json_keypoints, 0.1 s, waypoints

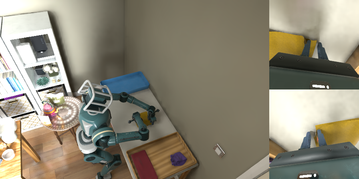R 451 -27 786, 22 -6 -97, -3 100 -7, 24. L 587 -25 785, 8 -12 -99, 4 -99 12, 24. Base. Camera -37 -936 2451, 27 62 -73, 93 -36 4
{"right": {"points": [424.4, -19.6, 903.1, 452.0, -48.7, 787.9, 450.6, -5.3, 784.9]}, "left": {"points": [578.1, -11.2, 903.7, 588.2, -47.0, 787.5, 586.7, -3.0, 782.2]}, "base": [0.0, 0.0, 0.000]}

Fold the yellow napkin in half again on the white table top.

{"right": {"points": [422.6, -12.3, 927.3, 450.2, -44.7, 812.3, 448.7, 5.3, 808.8]}, "left": {"points": [580.0, -3.8, 929.1, 589.1, -42.0, 813.0, 587.3, 7.5, 807.3]}, "base": [0.0, -0.1, 0.000]}
